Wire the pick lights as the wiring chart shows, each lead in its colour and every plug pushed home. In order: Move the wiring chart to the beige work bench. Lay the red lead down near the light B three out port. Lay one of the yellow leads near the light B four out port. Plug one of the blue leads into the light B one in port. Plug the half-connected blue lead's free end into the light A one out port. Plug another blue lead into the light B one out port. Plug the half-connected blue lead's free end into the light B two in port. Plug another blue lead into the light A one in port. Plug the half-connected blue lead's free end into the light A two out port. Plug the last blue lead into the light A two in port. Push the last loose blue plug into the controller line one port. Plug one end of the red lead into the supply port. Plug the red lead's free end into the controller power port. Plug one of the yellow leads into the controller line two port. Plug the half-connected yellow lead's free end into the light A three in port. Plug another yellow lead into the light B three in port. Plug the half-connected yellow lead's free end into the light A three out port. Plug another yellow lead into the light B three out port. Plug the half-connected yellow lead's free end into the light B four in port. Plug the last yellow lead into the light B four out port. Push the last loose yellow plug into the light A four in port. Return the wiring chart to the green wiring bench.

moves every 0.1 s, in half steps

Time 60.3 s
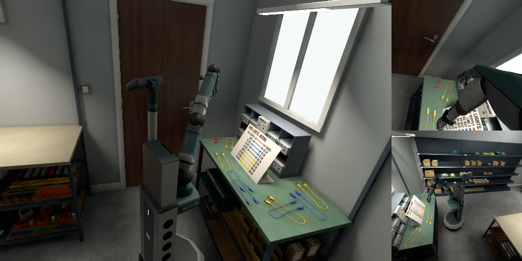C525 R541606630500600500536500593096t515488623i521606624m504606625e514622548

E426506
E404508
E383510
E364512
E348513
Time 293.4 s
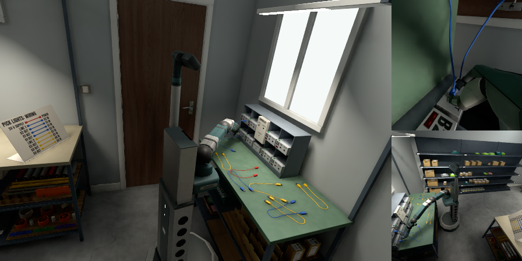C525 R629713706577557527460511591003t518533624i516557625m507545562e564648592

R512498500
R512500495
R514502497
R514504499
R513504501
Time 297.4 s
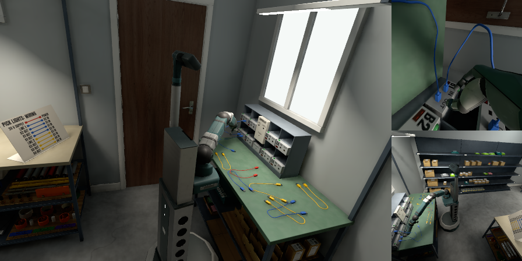C525 R620701702576558529458511590014t515526624i515567625m506544572e560631588

Rt500501500m500500502
hold
hold
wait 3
R490486478t500494500i500505500
R481470458
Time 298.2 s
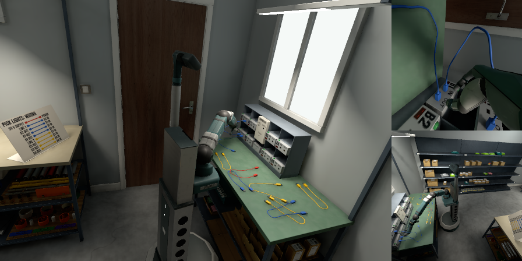C525 R619699699576558529458511590017t516525624i515569625m506544574e560627587

R474456442
R471454436498500499500
R469452430
R469450428
R468450425
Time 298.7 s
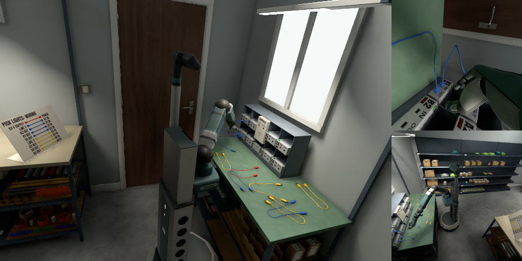C525 R611687683577557530457511590021t516522624i515572625m506544574e554605574

R469454423
R470466422496502502500
R474482419493502503500
R479508413490504506500
R483532408484504507500
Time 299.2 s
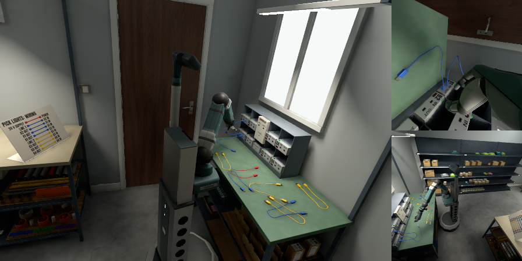C525 R602682659576560525458514590021t516522624i515572625m506544574e547590559

R487548408480504509500
R488554411480506509500
R490550422483506509500
R495542439486504508500
R497528461490504506500
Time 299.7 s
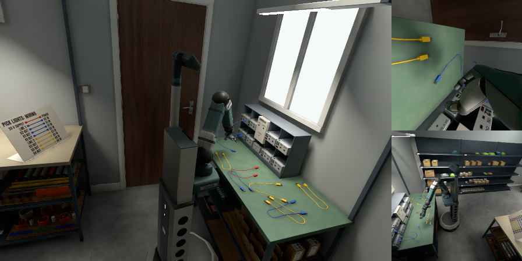C525 R599695638572568513460525588021t516522624i515572625m506544574e546587552

R498514480
R498506492
hold
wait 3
R502500501
hold
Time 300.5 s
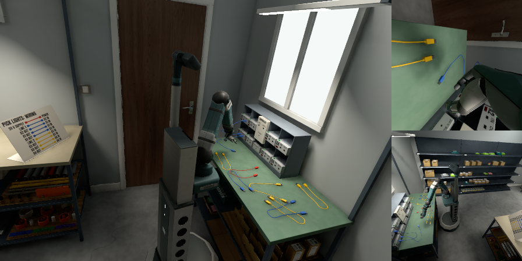C525 R598696637571569512461525588021t516522624i515572625m506544574e546587552

hold
hold
R504500509503514514500
R508500521510530527500
R511502528513538533500
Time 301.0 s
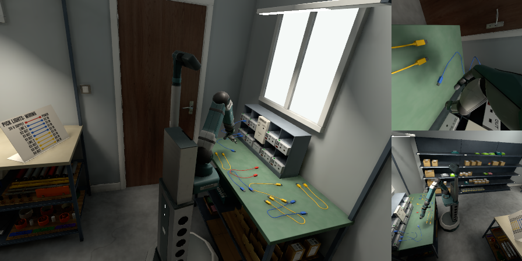C525 R599697639563578506471516594021t516522624i515572625m506544574e547588554

R512502530515544537500
R513502533516548540500
R515502534518550541500
R515504534518550541500
R516504533516552540500
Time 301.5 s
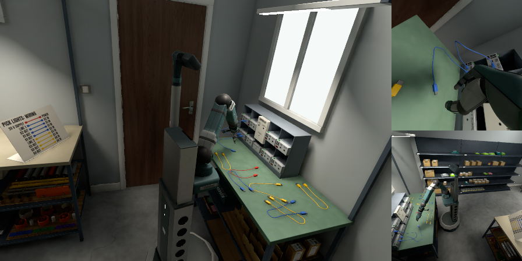C525 R602698647533594497510500600021t516522624i515572625m506544574e551592560

R517504531517550538500
R515508530516550535500
R514516527514544532500
R516526524512538526500
R516540516509526517500
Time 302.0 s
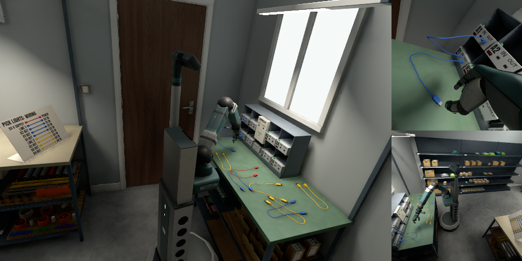C525 R605703656499600504554497584021t516522624i515572625m506544574e556599566

R517550510506516510500
R515550506
R510542506502502501500
R506528501
R503514499
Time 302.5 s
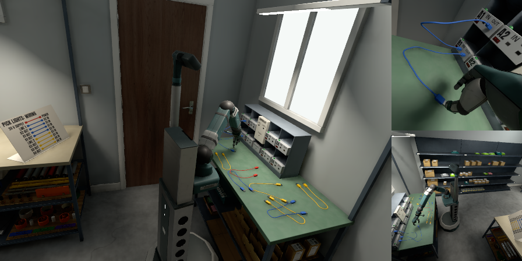C525 R608714657496600505558498581021t516522624i515572625m506544574e561606571

R501506498500500500500
hold
hold
hold
R499512502
R495528504499502502500
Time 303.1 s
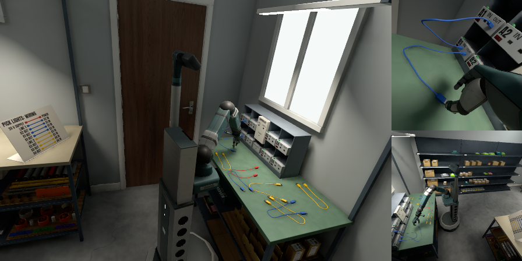C525 R608717657496600505559498581021t516522624i515572625m506544574e561607572

R494542506500502504500
R493546508498502503500
R494538506498502503500
R496528502
R497520501
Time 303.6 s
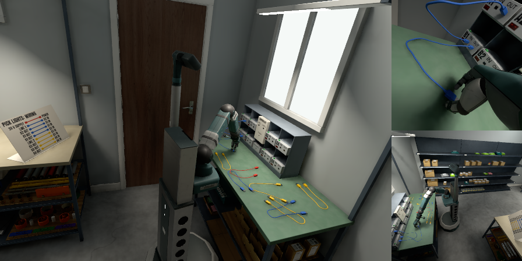C525 R606727659493600504560501580021t516522624i515572625m506544574e563613576

R497514501
R499508502
R500504500500500500500
hold
Rt500505500i500496500
hold
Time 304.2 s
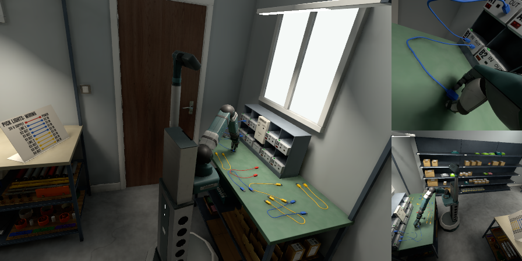C525 R606728659493600504560501580020t516522624i515571625m506544574e563614577

hold
Rt500504500i500495500
Ri500495500
Rt500503500i500495500
Rt499503500i500494500
Rt499503500i500494499
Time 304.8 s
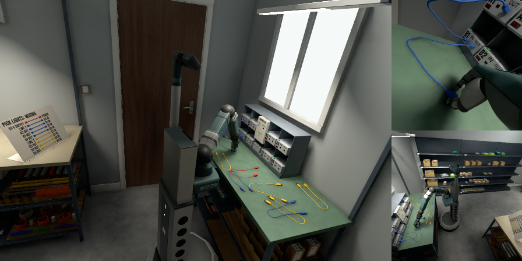C525 R606728659493600504560501580010t516529624i515566626m506544574e563614577

Rt499503500i500493499
Rt500503500i501494500
Rt500504500
Rt500501500i500498500
Rt501504499i501495498m500500498
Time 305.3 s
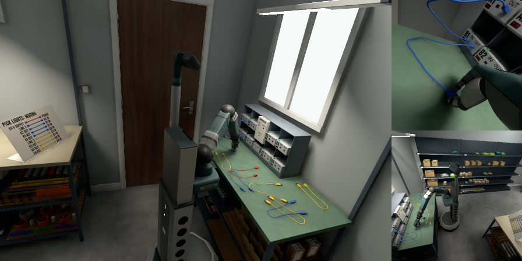C525 R606728659493600504560501580005t515532625i516561626m506544574e563614577

Rm500500497
Rt501507498i501493498m500500497
Rm500500497
Rt500506499m500500497
Rm500500497
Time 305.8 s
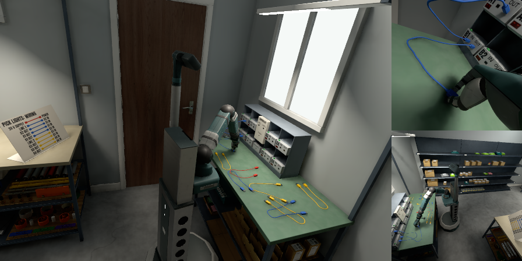C525 R606728659493600504560501580004t515533624i516560626m506544570e563614577

hold
R500502500498498499500m500500498
R497502501496486491500
R495500501491472483500
R493500500487462476500
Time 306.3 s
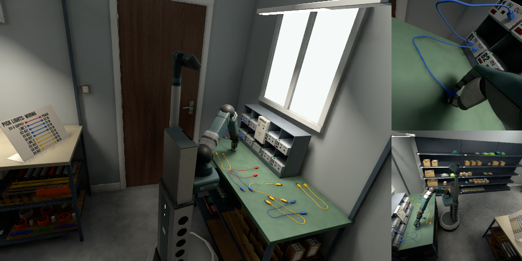C525 R606728659500600500551500586004t515533625i516560626m506544567e563614577

R492500502487454471500
R492500502488452465500
R493502500491452464500
R492502498493452461500
R492504498496454460500
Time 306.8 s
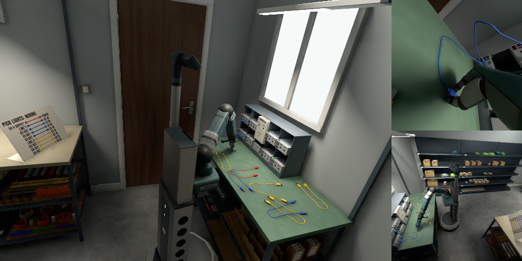C525 R605728659529596497513499599004t515533625i516560626m506544567e560613578

R492504498498456457500
R492506498499458455500
R493506496500460453500
R494508494501462452500
R496508495502464450500
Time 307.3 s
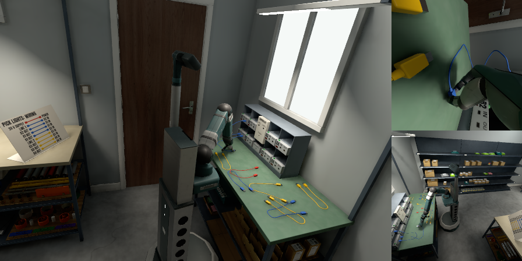C525 R604728659567572517470505595002t515534624i516558625m506544567e558613579

R496510495501468452500
R498508496502474457500t501505499
R498506496503480464500
R498504496502490480500
R499502497501498494500t500504499
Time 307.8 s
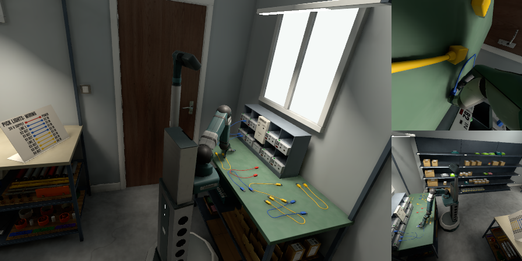C525 R604729658582545534454517587001t516535624i516558625m506544567e559617582

hold
R500500500500500500500
hold
Rt500507498i501494498
Rt500510497i501491497m500500499
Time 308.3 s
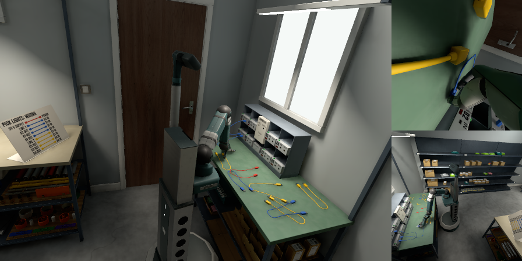C525 R604728658583545534454517587004t515533625i516559626m506544567e559617582

Rt501511497i502490497m500501498
Rm500500497
Rm500500497
Rt501513496i502487496m500500498
Rt501515495i502485495
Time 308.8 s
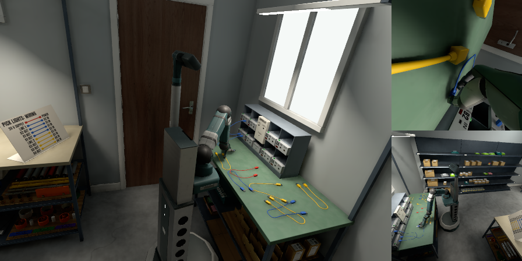C525 R604728658583545534454517587004t515533625i516559626m506545563e559617582

R500500500t502518493i503482493
R500488500t501516494i502484494
R500470500t501510497i501490497
R500454500
R501448498t501511497
